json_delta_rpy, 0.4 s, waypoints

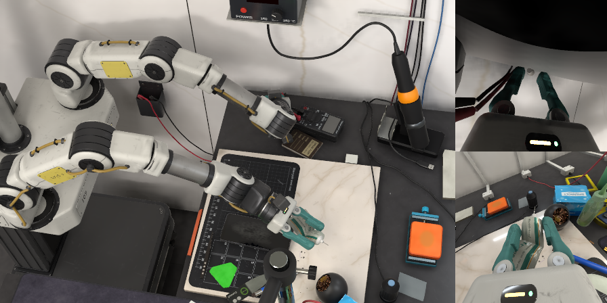R 726 -175 120, 89 -29 -34, -29 -95 6, 35. L 564 262 15, -22 79 -57, -96 -27 0, 21. Camera 812 -911 1493, -19 55 -82, 98 21 -8

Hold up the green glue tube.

{"right": {"position": {"x": -0.5, "y": -0.1, "z": 0.6}, "grip": 0.00}, "left": {"position": {"x": 0.0, "y": 0.2, "z": -0.9}, "rotation": {"roll": -0.1, "pitch": 0.0, "yaw": 0.0}, "grip": 0.15}}
